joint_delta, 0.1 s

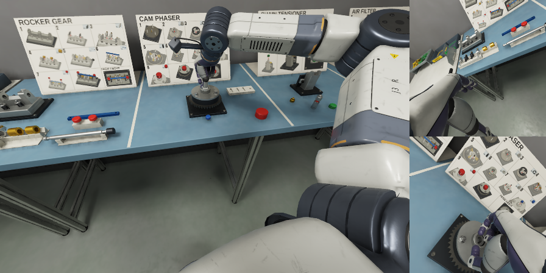R joints 127 56 -117 105 77 -73 65, 585 -304 97, -1 -1 -100, 96 -27 -1, 12, tips 17 28 107, 17 66 108, 7 44 74, -10 40 66, -21 40 59. L joints 89 92 -50 123 92 -91 32, 399 400 164, 0 0 -100, -100 0 0, 96, tips 15 12 123, 21 -106 124, 4 -106 125, -13 -107 122, -28 -104 102. Torso joints 492. Base. Head -31 46. Camera 119 -41 384, 60 -35 -72, -51 -86 0

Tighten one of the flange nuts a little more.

R483534519481572594270501t499500500i500500500m500499500r500500500l500500499 L501498501499500498500500 B500500500
